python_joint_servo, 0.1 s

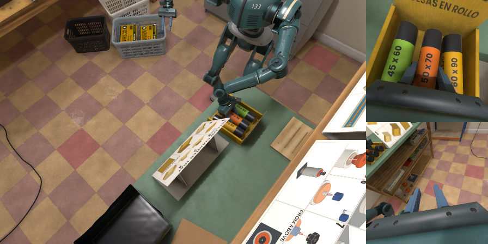R joints 83 127 -104 128 -55 31 -56, 308 -418 948, 70 38 -61, 47 -88 -1, 33. L joints 86 21 -113 70 -109 92 140, 548 250 833, 3 58 -82, 100 -6 0, 49. Torso joints 377. Base. Camera 1169 415 2038, -32 -29 -90, -60 80 -4
right.servo_j([1.450, 2.223, -1.808, 2.243, -0.956, 0.536, -0.980])
right.gripper.move(0.033)
left.servo_j([1.504, 0.366, -1.975, 1.223, -1.897, 1.612, 2.445])
left.gripper.move(0.049)
torso.move(0.377)
base.move(0.000, 0.000, 0.000)

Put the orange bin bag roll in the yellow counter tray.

right.servo_j([1.451, 2.224, -1.809, 2.242, -0.955, 0.537, -0.981])
left.servo_j([1.505, 0.366, -1.975, 1.224, -1.897, 1.614, 2.446])
left.gripper.move(0.040)
